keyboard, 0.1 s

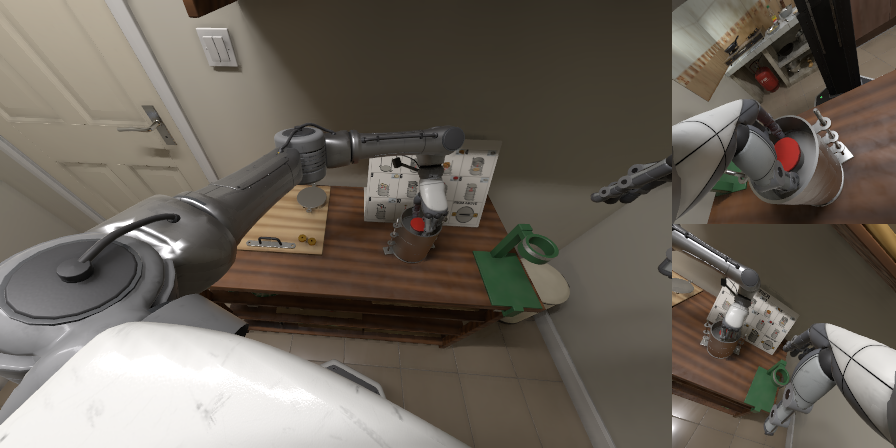R 400 238 186, 0 100 0, 18 0 98, 104, tips 9 -10 133, 25 112 135, 7 113 135, -11 113 131. L 249 529 420, 0 100 0, -17 0 99, 38, tips 13 -14 134, 16 -88 135, 6 -47 79, -11 -44 70. Base. Head 25 51. Camera 660, 0 78 63, 100 0 0

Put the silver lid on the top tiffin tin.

L> r2
